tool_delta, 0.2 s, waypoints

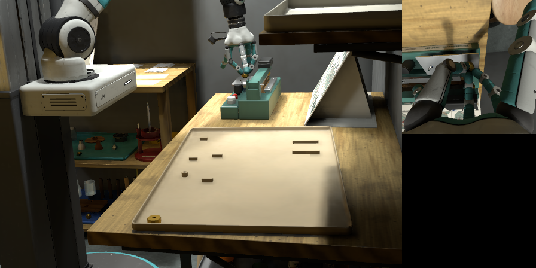R 130 346 1907, 12 99 -3, 94 -11 32, 11, tips 0 -12 146, 112 -36 130, 8 12 147, -8 11 146, -112 -36 130. Base. Camera 438, -2 29 96, 100 6 0

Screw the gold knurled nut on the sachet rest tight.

R499500504500500588502t500498501i501500499m500500500r500501499l499499498 B500500500
